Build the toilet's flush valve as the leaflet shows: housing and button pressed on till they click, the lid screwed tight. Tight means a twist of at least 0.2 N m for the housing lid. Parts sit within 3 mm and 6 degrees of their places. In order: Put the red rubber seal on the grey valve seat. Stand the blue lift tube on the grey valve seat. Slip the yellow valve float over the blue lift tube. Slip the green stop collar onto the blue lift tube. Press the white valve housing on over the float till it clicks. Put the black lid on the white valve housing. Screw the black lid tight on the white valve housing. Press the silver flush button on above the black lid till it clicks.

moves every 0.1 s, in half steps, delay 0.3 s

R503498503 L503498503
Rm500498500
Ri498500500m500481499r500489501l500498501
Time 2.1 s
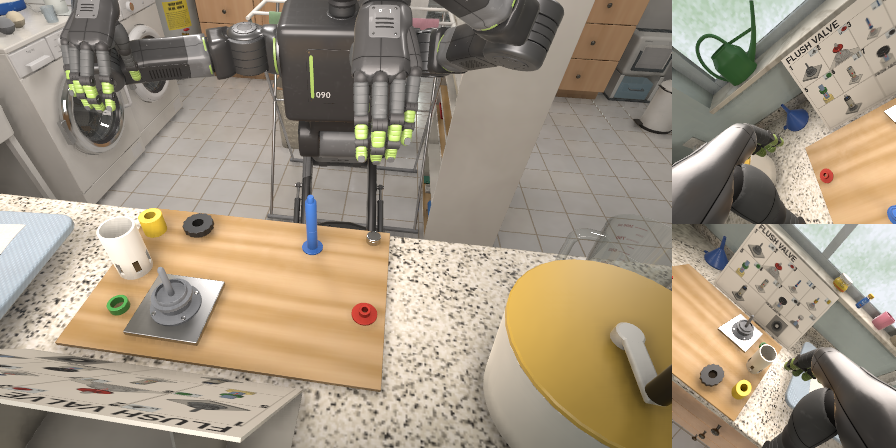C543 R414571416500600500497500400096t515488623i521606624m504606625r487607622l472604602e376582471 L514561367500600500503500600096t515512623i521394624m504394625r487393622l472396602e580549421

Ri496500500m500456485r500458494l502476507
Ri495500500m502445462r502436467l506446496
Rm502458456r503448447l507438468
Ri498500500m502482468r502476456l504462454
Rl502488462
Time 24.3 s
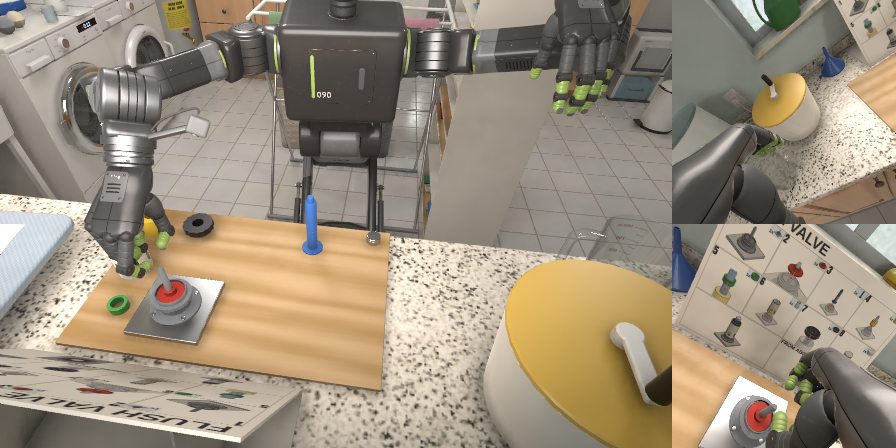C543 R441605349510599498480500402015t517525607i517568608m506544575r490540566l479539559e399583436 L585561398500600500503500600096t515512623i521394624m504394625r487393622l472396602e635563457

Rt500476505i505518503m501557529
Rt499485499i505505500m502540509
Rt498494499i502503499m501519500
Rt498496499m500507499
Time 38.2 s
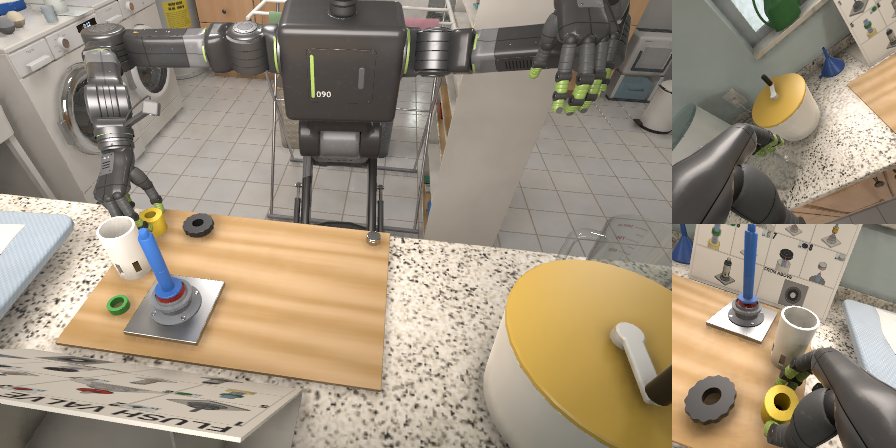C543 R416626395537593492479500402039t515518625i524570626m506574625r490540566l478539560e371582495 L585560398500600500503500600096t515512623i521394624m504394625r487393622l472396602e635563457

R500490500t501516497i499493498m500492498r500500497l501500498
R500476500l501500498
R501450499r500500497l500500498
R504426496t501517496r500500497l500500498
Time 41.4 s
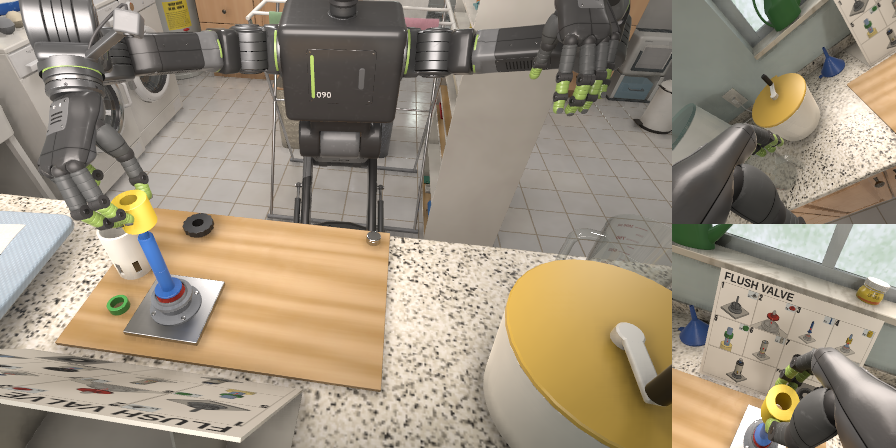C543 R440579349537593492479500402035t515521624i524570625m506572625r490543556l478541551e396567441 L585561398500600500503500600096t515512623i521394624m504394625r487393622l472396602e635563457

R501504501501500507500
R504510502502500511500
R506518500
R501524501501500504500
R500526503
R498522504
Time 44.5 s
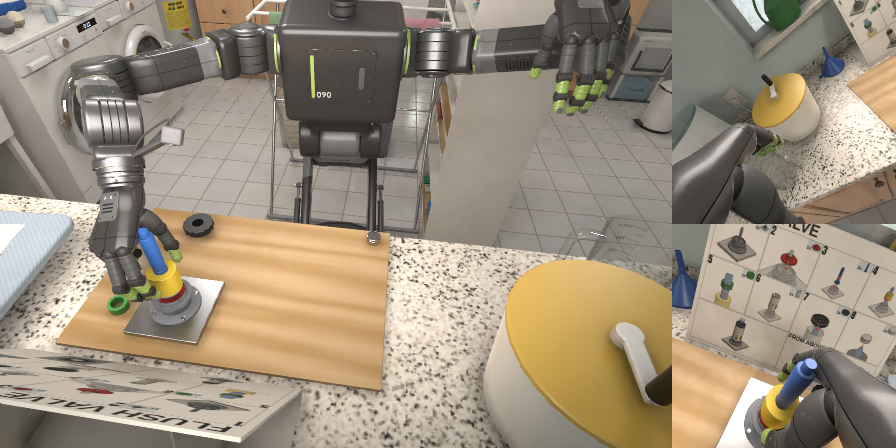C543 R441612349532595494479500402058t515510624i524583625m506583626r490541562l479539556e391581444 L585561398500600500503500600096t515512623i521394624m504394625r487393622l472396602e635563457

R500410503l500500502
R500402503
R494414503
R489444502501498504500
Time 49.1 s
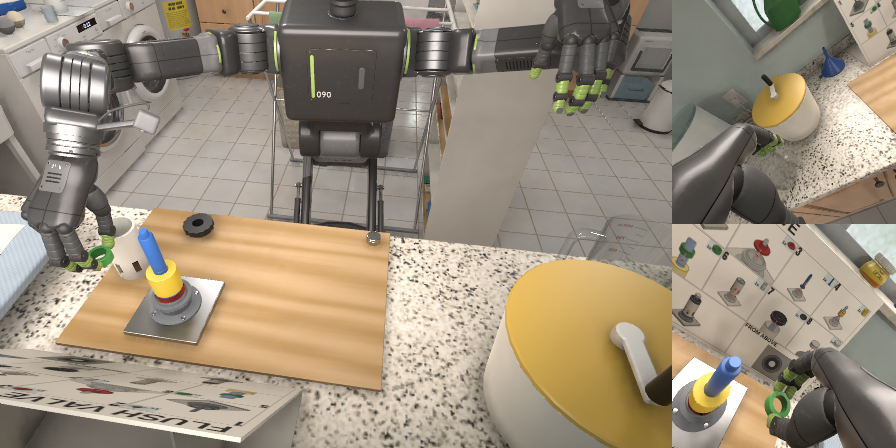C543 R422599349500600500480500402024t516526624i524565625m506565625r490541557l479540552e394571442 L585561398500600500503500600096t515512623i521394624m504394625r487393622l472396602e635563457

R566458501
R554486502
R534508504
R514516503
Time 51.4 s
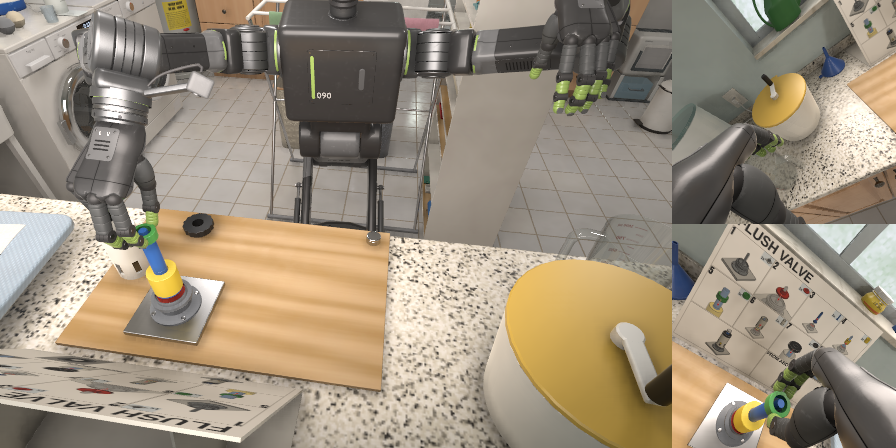C543 R441589349502600499480499402024t516526624i524565625m506566625r490543556l478542551e402565436 L585561398500600500503500600096t515512623i521394624m504394625r487393622l472396602e635563457

R499570501t500509498i499495499m500496499
R499556501t500499500i500499500m500499500
R500532503i500501500m500501500
Rt500499500i500502500m500502500
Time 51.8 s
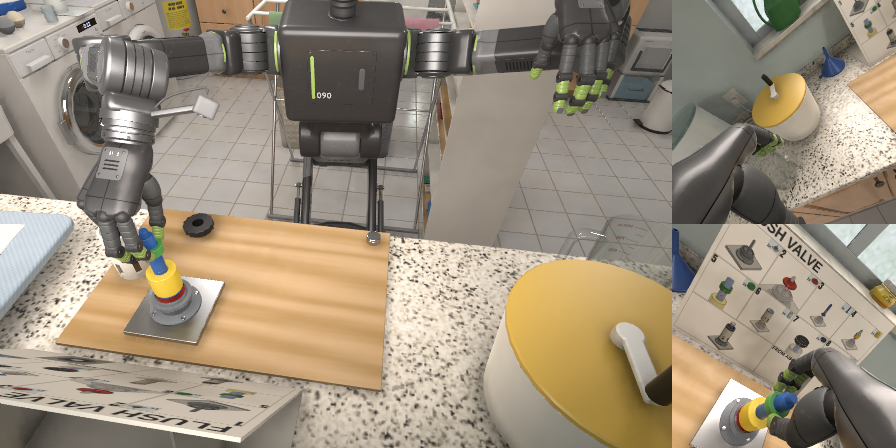C543 R441598349502600499480499402024t516526624i524565625m506566625r490543556l478542551e400569436 L586561398500600500503500600096t515512623i521394624m504394625r487393622l472396602e635563457

Rt500499500i500503500m500503500
R499498501t500498500i500503500m500503500
Rt500492500i500509500m500508500r500499504l500499503
Rt500494500
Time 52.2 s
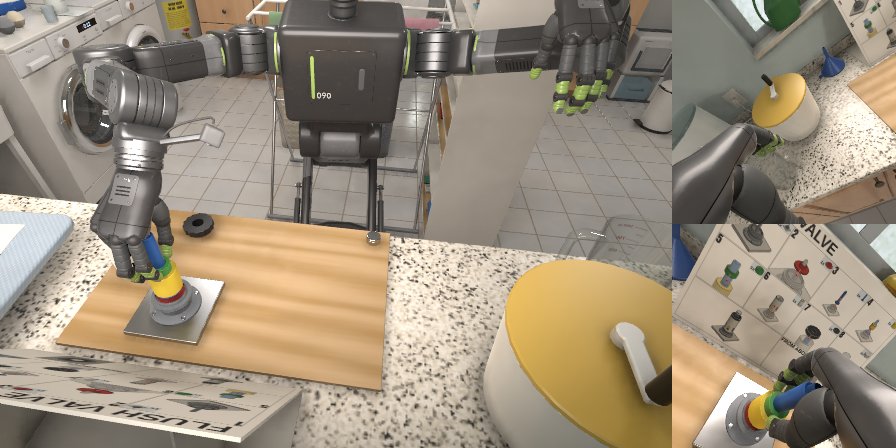C543 R441606349502600499480499402028t516524624i524567626m506567625r490543556l478542551e399572437 L585561398500600500503500600096t515512623i521394624m504394625r487393622l472396602e635563457

R500498503r500498507l501498506
Rm500502500l501499503
R500494503i499500500r500501503l500500502
R499480501r500500502l500500502
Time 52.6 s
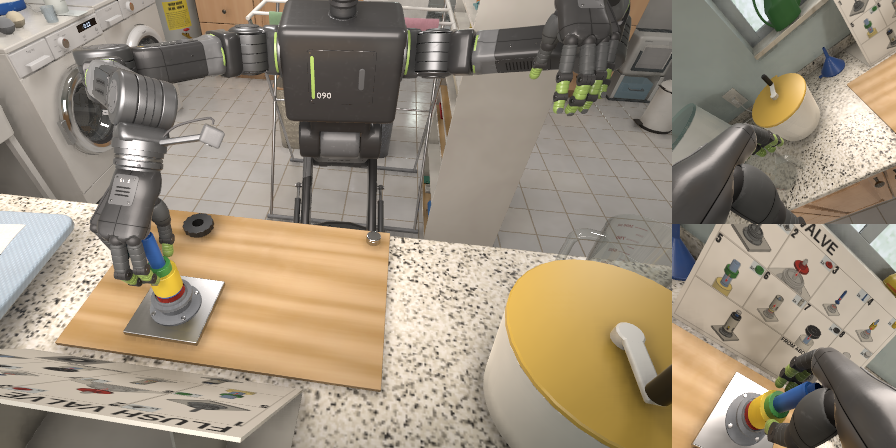C543 R441606349502600499480499402041t515519624i524575626m506574625r490542559l478541553e399572437 L585561398500600500503500600096t515512623i521394624m504394625r487393622l472396602e635563457

R499460501r500500502
R500432503r500499503
R498414504l500500502
R494420508
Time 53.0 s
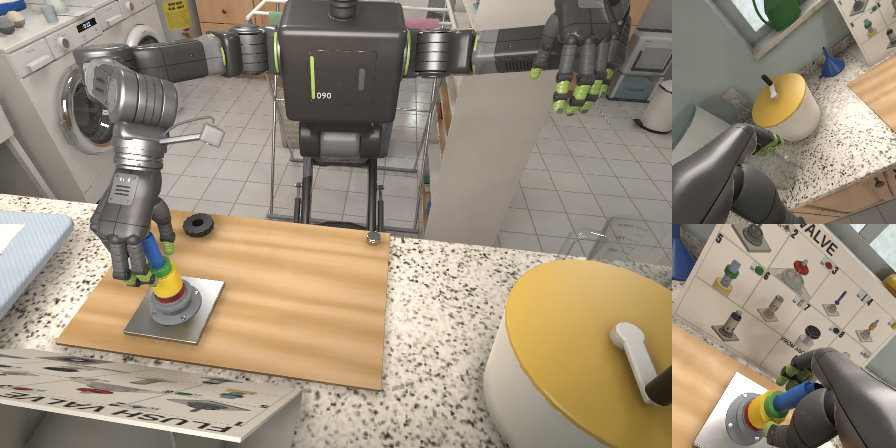C543 R441605349502600499480499402044t515518624i524576626m506576626r490542563l478540556e399572437 L585561398500600500503500600096t515512623i521394624m504394625r487393622l472396602e635563457

R485444514
R466484531l501500501
R446518548t500498500i500502500m500503500
R428544564501500501500t500492500i500508500m500508500
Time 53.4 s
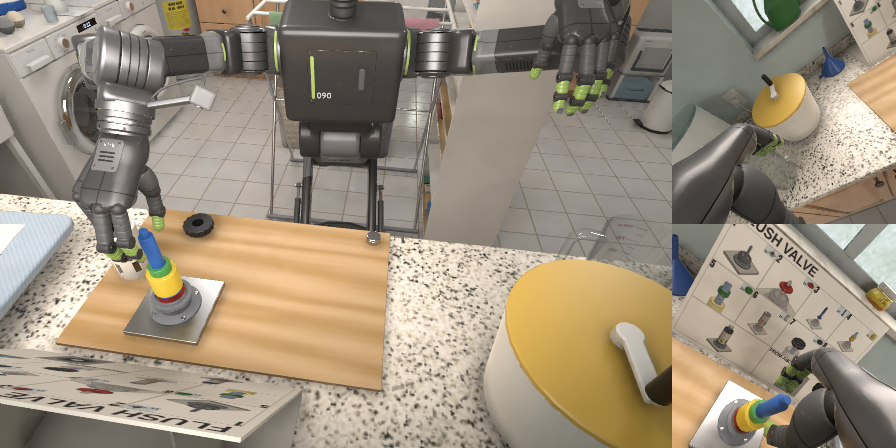C543 R440591349502600499480499402044t515517624i523576626m506576626r490541566l478539559e401566436 L586561398500600500503500600096t515512623i521394624m504394625r487393622l472396602e635563457

R421554571t500487500i500513500m500513500
R422552569501500501500t500486500i500514500m500513500
R427544565501500501500
R444530552
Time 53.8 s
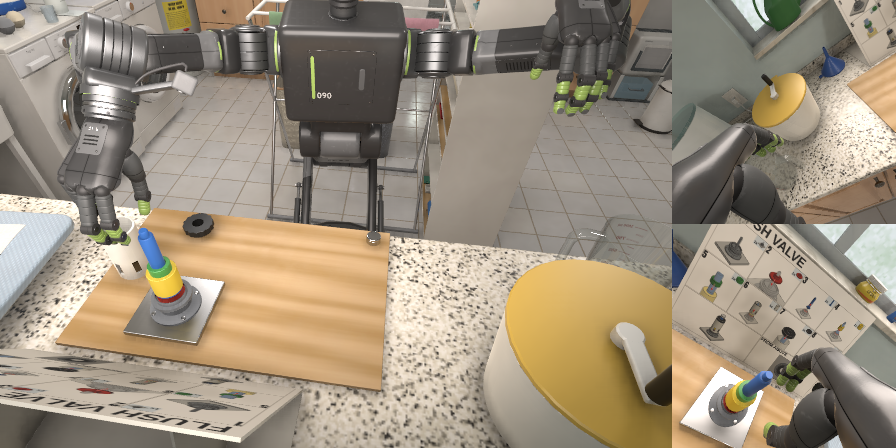C543 R432593357501600499480499402049t515515624i523579626m506579626r490541566l479539560e393568444 L586561398500600500503500600096t515512623i521394624m504394625r487393622l472396602e635563457

R462516538
R481506521
hold
hold
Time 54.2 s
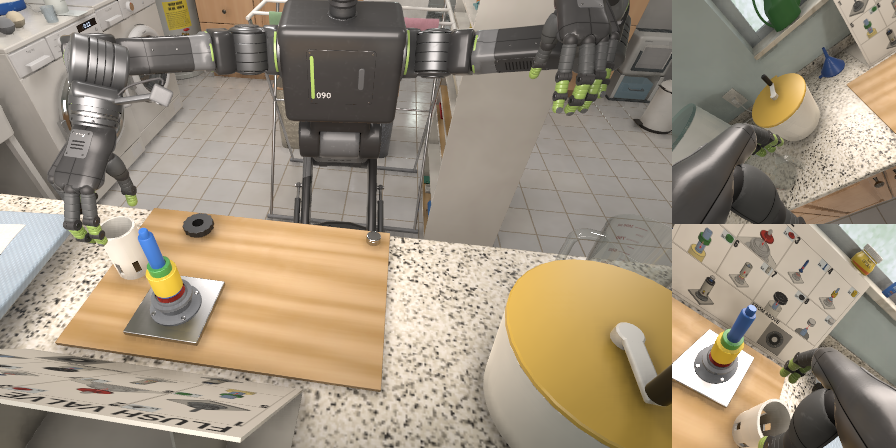C543 R418602369500600499480499402075t515502624i523592626m506592626r490541566l479539560e382574458 L585560398500600500503500600096t515512623i521394624m504394625r487393622l472396602e635563457

hold
R501510501t500505500i500497500m500496500
R500524503
R500538503t500504500i500497500e497506506
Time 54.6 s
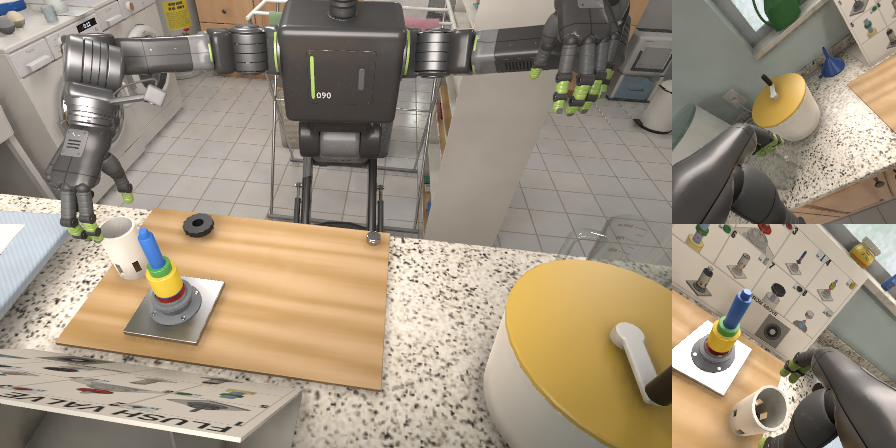C543 R416603371500600500480500402076t515501624i523592626m506592626r490541566l479539560e380575461 L585561398500600500503500600096t515512623i521394624m504394625r487393622l472396602e635563457

R500540503t500504500i500497500m500496500
R501536501t500505500i500497500m500495500
R500526503i500497500m500495500
R501512501t500504500i500497500m500495500
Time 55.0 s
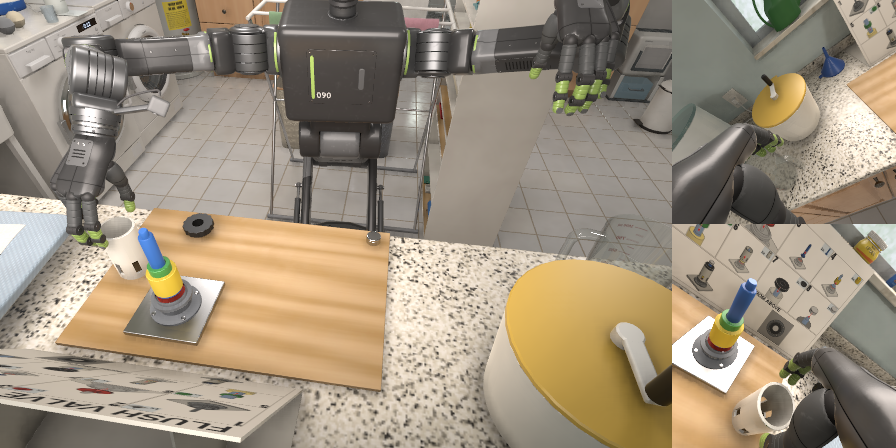C543 R416608371500600500480500402068t515506624i523589626m506588626r490541566l479539560e380576461 L585560398500600500503500600096t515512623i521394624m504394625r487393622l472396602e635563457

Rt500504500i500497500m500495500
Rt500504500i500496500m500495500
R500498503t499504500m500501500
Rt499499500i500496500
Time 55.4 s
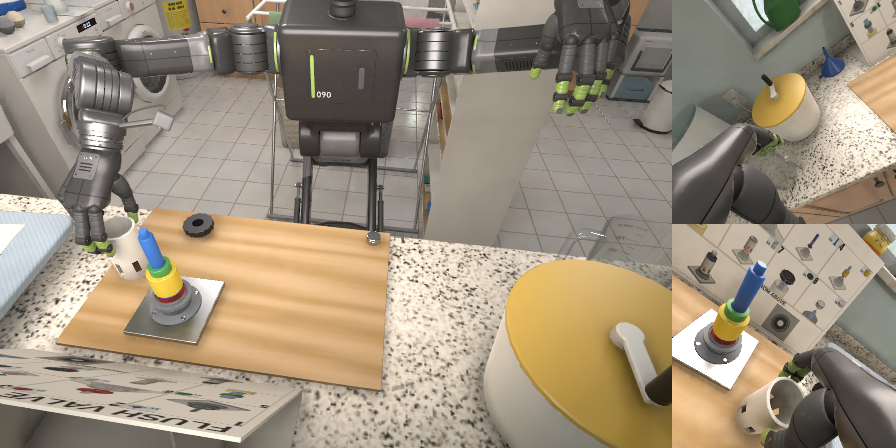C543 R416613371500600500480500402058t516511624i523586626m506582626r490541566l479539560e380577462 L585561398500600500503500600096t515512623i521394624m504394625r487393622l472396602e635563457

Ri500496500
Rt500498500i500496500
Rt501513499i500495500m500493499r500500499l500500499
Rt502527495i499489498m500487497r500500497l500500497
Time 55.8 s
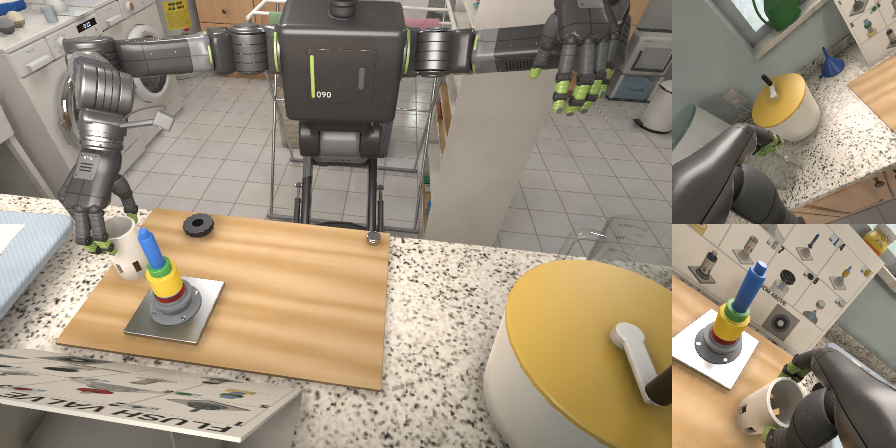C543 R416613371500600500480500402055t515512624i523582626m506583626r490541566l479539560e380577462 L585561398500600500503500600096t515512623i521394624m504394625r487393622l472396602e635563457

Rt503537490i499483497m500482495
Rt502535491r500500497l501500497
Rt503536490i498480496m499480495r500500497l501501498
Rr500500497l501501498
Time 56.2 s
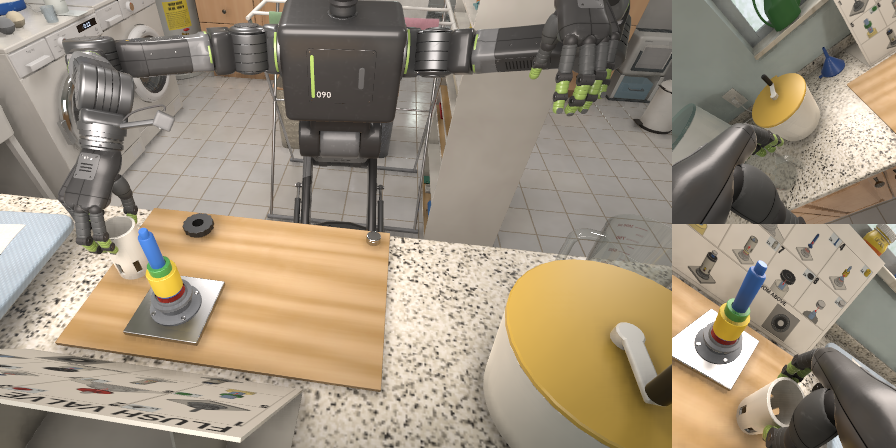C543 R416613371500600500480500402051t515515624i524580626m506581625r490541565l479539558e380577462 L585561398500600500503500600096t515512623i521394624m504394625r487393622l472396602e635563457

Rr500500497l500500498
hold
Rm500481495r500500497l500500498
hold
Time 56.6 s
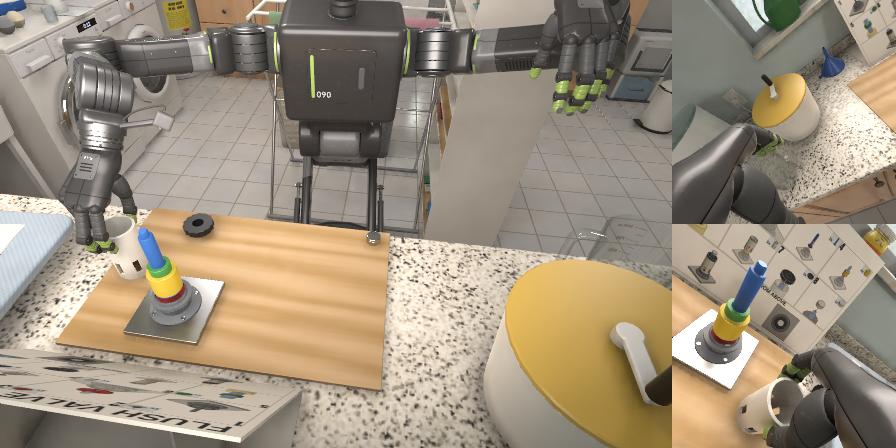C543 R416613371500600500480500402050t515515624i524579625m506580625r490541561l479540555e380577462 L585561398500600500503500600096t515512623i521394624m504394625r487393622l472396602e635563457

hold
R500482503r500501498l500501498
R501462501
R503432500
R506414497t502536490r499501499l500501499
R512396492
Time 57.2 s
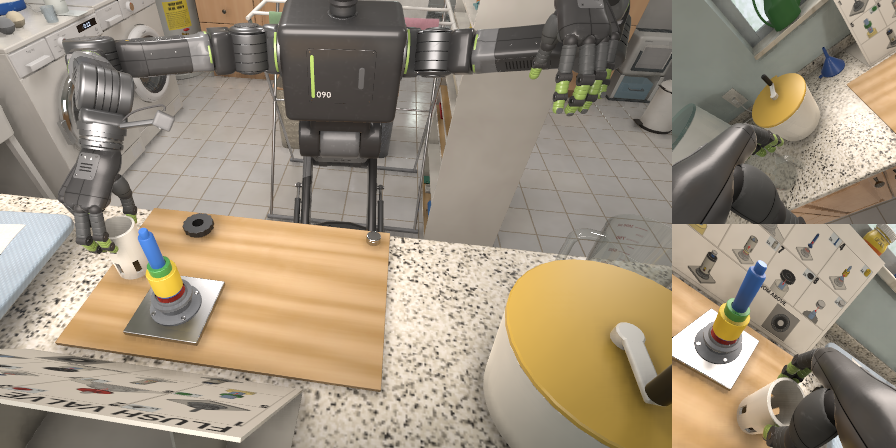C543 R416612371500600500480500402050t515515624i523579625m506580625r490541558l479540552e380577462 L585561398500600500503500600096t515512623i521394624m504394625r487393622l472396602e635563457

R517390486
R526386481
R534390474e546444452
R544394468e556436445
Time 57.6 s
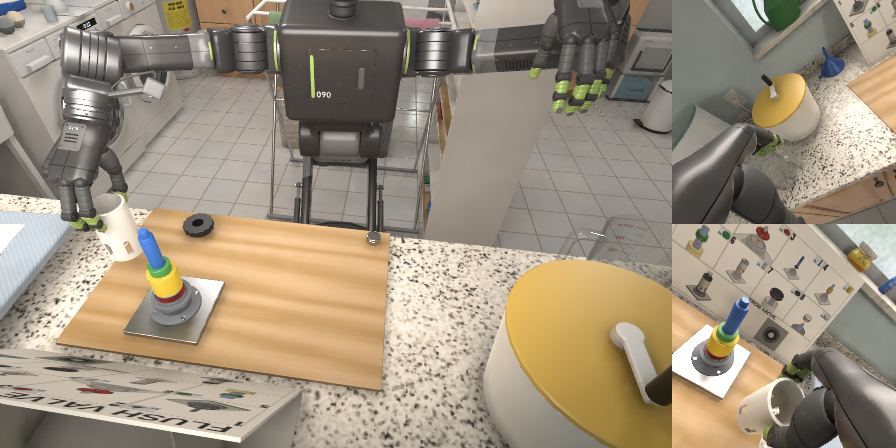C543 R416598370500600500480500402050t515515624i523579625m506580625r490542556l478542551e382573459 L585561398500600500503500600096t515512623i521394624m504394625r487393622l472396602e635563457

R551402458
R561412451
R566426444
R569448445
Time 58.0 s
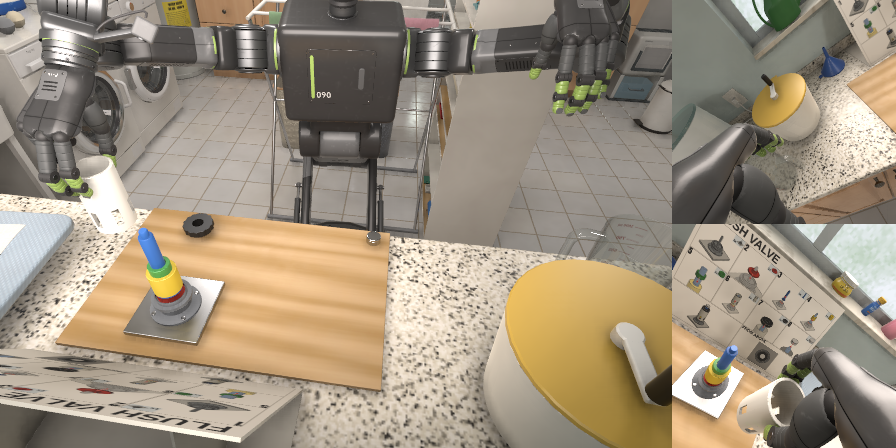C543 R422577365500600500480500402050t514515624i523579625m506580625r490542556l478542551e390563450 L585561398500600500503500600096t515512623i521394624m504394625r487393622l472396602e635563457

R564472446
R547500462
R526514478
R506514495
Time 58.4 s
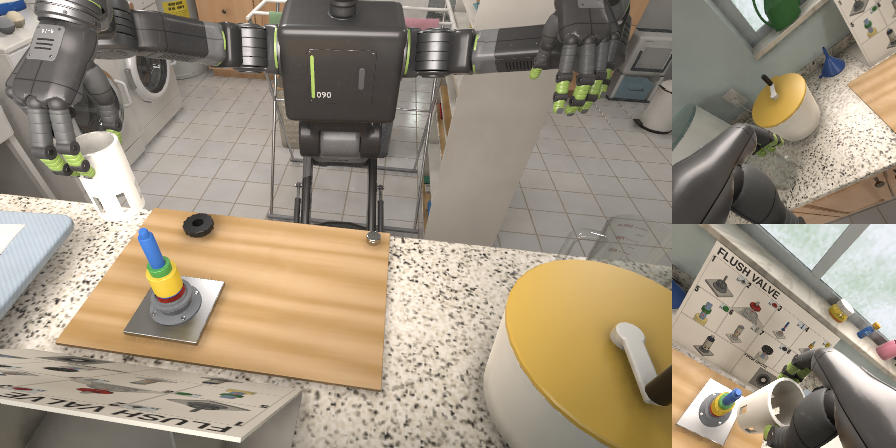C543 R434563355500600500480500402050t514515624i524579625m506580625r490542556l478542551e405553439 L585561398500600500503500600096t515512623i521394624m504394625r487393622l472396602e635563457

R500506500
hold
hold
hold
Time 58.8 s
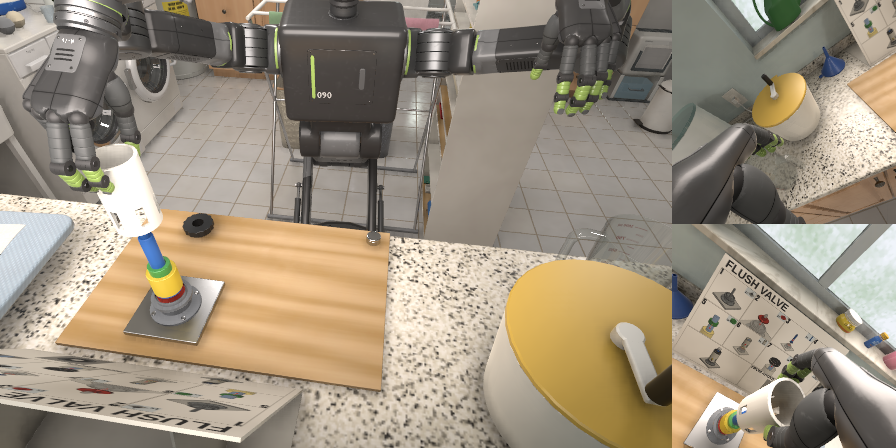C543 R441564349500600500480500402050t514515624i524579625m506580625r490542556l478542551e411552434 L586561398500600500503500600096t515512623i521394624m504394625r487393622l472396602e635563457

R499514501503500503500
R500534500504500504500
R500564500
R500582503
R498588504
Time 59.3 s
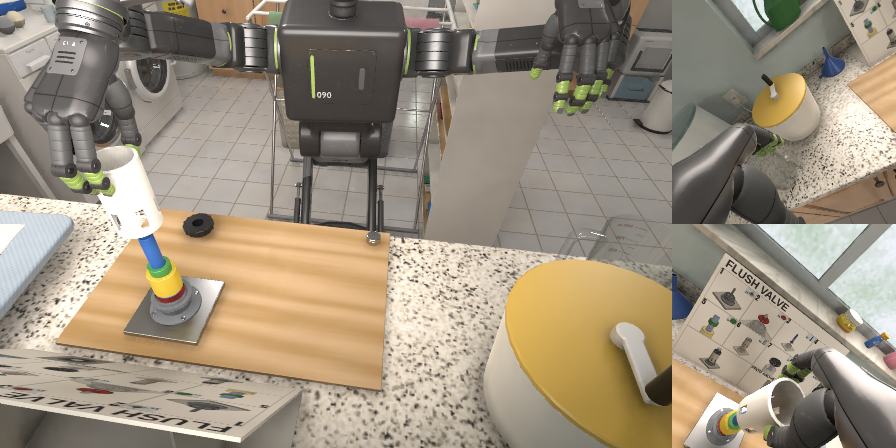C543 R441565349500600500480500402050t514515624i524579625m506580625r490542556l478542551e411553434 L586561398500600500503500600096t515512623i521394624m504394625r487393622l472396602e635563457

R498580504
R499570501
R499562501
R500562503
